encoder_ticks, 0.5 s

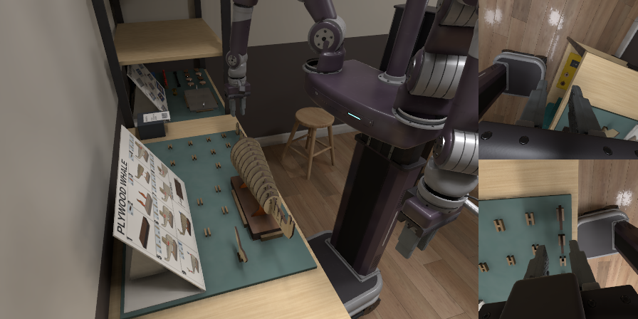R joints 49 29 44 99 5 9 39, 268 -423 132, 1 1 -100, -100 6 -1, 32. L joints 43 14 36 110 2 20 -135, 287 398 230, 1 -1 -100, 100 0 1, 32. Torso joints 862. Base. Camera 743 583 708, -35 -73 -59, -90 44 -1
2607,2374,2549,3170,2107,2150,2493,32,2541,2205,2459,3297,2067,2279,513,32,862,0,0,2048

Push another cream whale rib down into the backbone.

2676,2481,2533,3074,2069,2152,2537,32,2541,2204,2460,3297,2066,2278,514,32,862,0,0,2048
